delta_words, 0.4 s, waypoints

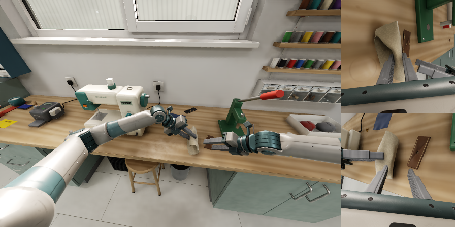R 210 519 403, -53 69 50, 76 64 -8, 56. L 124 527 463, 71 70 6, 70 -71 -8, 22. Base. Camera 589, 0 61 80, 100 0 0

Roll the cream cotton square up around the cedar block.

R right 0 L left 17 up 35 away 2 tipaway 1 tipleft 10 close 4 B500500500
